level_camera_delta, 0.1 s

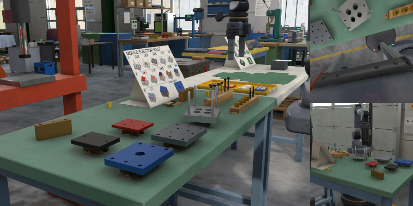R 299 126 1265, 0 100 0, 51 0 86, 110. Base. Camera 1252, 0 23 97, 100 1 0

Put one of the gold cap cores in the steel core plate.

R507508524500500500460
